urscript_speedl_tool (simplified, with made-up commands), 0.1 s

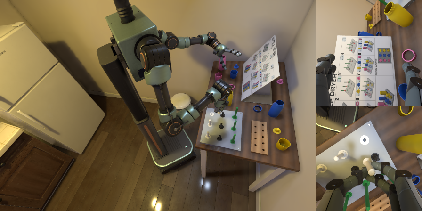R 203 853 579, 8 99 13, 75 -15 65, 0, tips 0 -8 144, 12 11 147, -12 -2 142. L 353 778 920, 49 44 -76, -46 86 20, 126, tips 0 75 145, 12 -74 147, -12 -74 147. Base. Camera 994, -18 77 61, 97 23 0

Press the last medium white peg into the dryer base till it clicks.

right: speedl(in_tool([0.125, -0.004, 0.065, 0.00, 0.00, 0.00]), a=5)
right: rq_move(255)
right: set_thumb([0.000, 0.000, 0.000])
right: set_index([0.000, 0.000, 0.000])
right: set_middle([0.000, 0.000, 0.000])
left: speedl(in_tool([0.000, 0.000, 0.000, 0.00, 0.00, 0.00]), a=5)
left: rq_move(0)
left: set_thumb([0.000, 0.000, 0.000])
left: set_index([0.000, 0.000, 0.000])
left: set_middle([0.000, 0.000, 0.000])
set_base([0.000, 0.000, 0.00])
